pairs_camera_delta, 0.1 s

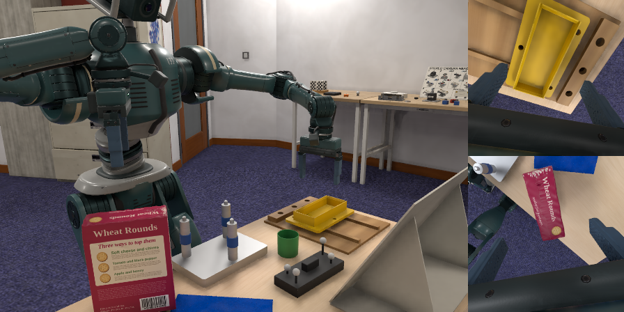R -214 -8 733, 3 97 26, 18 25 -95, 110. L 253 62 1156, 3 96 26, -79 -14 59, 98. Base. Camera 1249, -3 -97 -26

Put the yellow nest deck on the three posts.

L: position x=+4 y=+16 z=+6 rotation rx=+0.2 ry=+5.8 rz=+1.6
